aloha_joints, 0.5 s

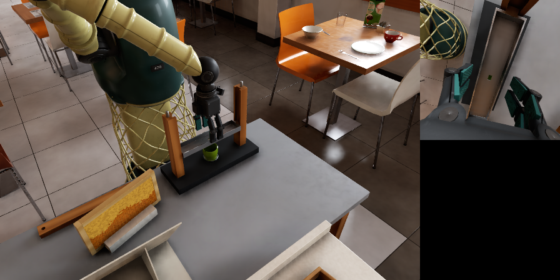R joints 133 16 44 117 123 50 157, 612 5 156, 0 0 -100, 100 6 0, 78. Torso joints 605. Base. Camera 1356 -397 810, -68 37 -64, 51 86 -5
[2.324, 0.287, 0.771, 2.035, 2.140, 0.874, 2.740, 0.69, 0.605, 0.000, 0.000, 0.000]

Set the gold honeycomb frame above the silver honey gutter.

[2.451, 0.404, 0.832, 2.005, 2.264, 1.065, 2.611, 0.69, 0.605, 0.000, 0.000, 0.000]
